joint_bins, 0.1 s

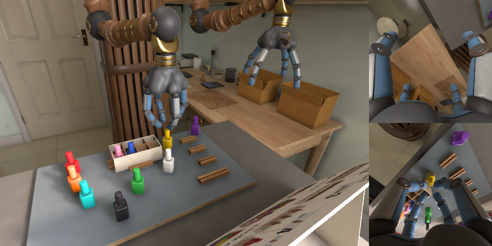R joints -1 -2 -4 102 -1 -100 11, 525 -209 124, 0 -1 -100, 99 -12 0, 30, tips 0 -25 179, 25 0 179, 0 25 179, -25 0 179. L joints -23 10 24 102 -4 -111 88, 599 222 217, 0 -1 -100, 0 -100 1, 195, tips 0 110 179, 110 0 179, 0 -110 179, -110 0 179. Torso joints 686. Camera 1020 -528 445, -68 54 -49, 61 79 2

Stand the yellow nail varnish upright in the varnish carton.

128 128 128 127 128 129 128 40 128 128 128 128 128 128 128 128 128 128 128 128 128 128 128 128 128 128 128 255 128 128 128 128 128 128 128 128 128 128 128 128 128
